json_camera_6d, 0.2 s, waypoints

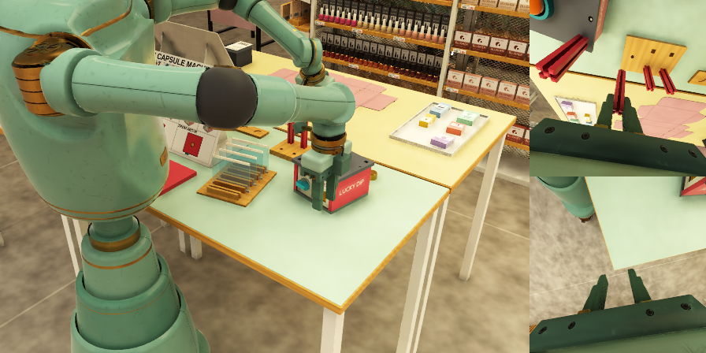R 122 46 1095, 0 86 52, 65 -40 65, 37. L 172 -202 1577, 28 61 74, -74 -35 57, 16. Base. Camera 831, 0 -85 -52
{"right": {"position": [0.122, 0.046, 1.095], "rotation": [-0.762, -0.331, 0.557, 0.648, -0.395, 0.651], "gripper": 0.037}, "left": {"position": [0.172, -0.202, 1.577], "rotation": [-0.608, 0.709, -0.358, -0.742, -0.346, 0.574], "gripper": 0.016}, "base": [0.000, 0.000, 0.000]}

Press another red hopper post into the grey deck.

{"right": {"position": [0.122, 0.047, 1.095], "rotation": [-0.762, -0.332, 0.556, 0.648, -0.396, 0.651], "gripper": 0.037}, "left": {"position": [0.216, -0.207, 1.543], "rotation": [-0.615, 0.710, -0.344, -0.731, -0.351, 0.585], "gripper": 0.000}, "base": [0.000, 0.000, -0.001]}
